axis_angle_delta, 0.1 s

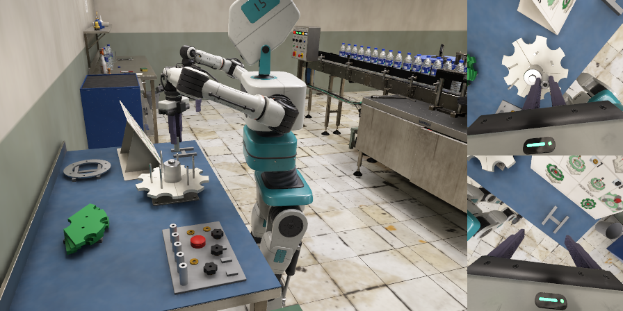R 360 -380 259, 0 0 -100, 66 -75 0, 108. L 412 -17 215, -1 1 -100, -62 -79 0, 21. Base. Camera 324 1375 699, -9 -92 -37, -100 10 1

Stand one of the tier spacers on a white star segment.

right position: 0.0 0.0 0.0; rotation: 0.99 -0.15 0.00 0.1
left position: 0.1 -3.5 -0.9; rotation: -0.75 -0.65 -0.08 0.6; gripper: 0.0
base: 0.0 0.0 0.0
